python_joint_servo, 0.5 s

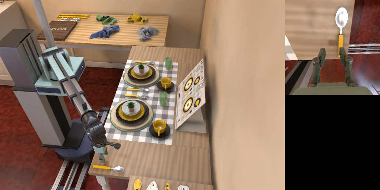R joints 51 89 125 125 0 -89 -50, 499 -548 71, 0 0 -100, -1 -100 0, 40. Torso joints 599. Camera 855 -1214 1181, -13 72 -68, 99 14 -4
arm.servo_j([0.885, 1.556, 0.125, 0.125, 0.003, -1.560, -0.874])
arm.gripper.move(0.040)
torso.move(0.599)

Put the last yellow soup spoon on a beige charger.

arm.servo_j([0.918, 1.545, 0.137, 0.138, -0.001, -1.545, -0.907])
